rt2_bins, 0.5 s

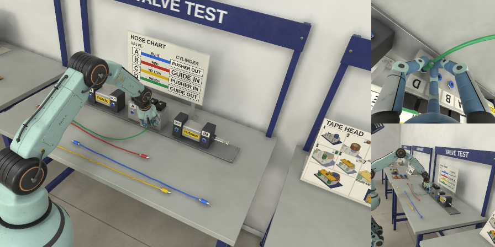R 655 -57 67, 41 0 -91, -14 99 -6, 8, tips 0 -19 148, 7 5 146, -6 6 145. Base. Camera -435 -690 1032, 74 30 -60, 45 -89 11

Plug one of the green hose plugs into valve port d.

0 132 128 128 128 128 128 246 128 128 128 129 128 128 127 127 128 128 128 128
